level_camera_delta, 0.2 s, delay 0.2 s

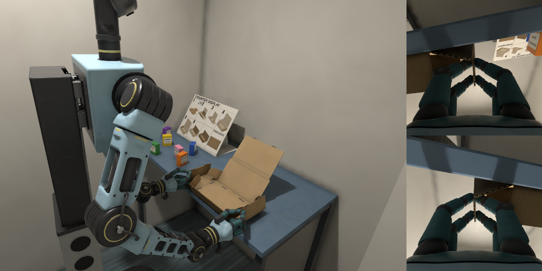R 174 602 689, 78 -2 63, -62 18 77, 0, tips 19 -6 131, 19 6 130, -19 7 130, -19 -5 131. L -35 605 948, 78 -1 63, -62 -17 76, 0, tips 18 4 130, 19 -7 130, -19 -5 130, -19 7 130. Base. Camera 1457, 2 39 92, 100 -6 0

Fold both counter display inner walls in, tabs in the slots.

R504491503521500519500t500532476i500458461m500459462r500541461 L502490506477500483500t500472480i500542462m500541461r500459462 B500500500
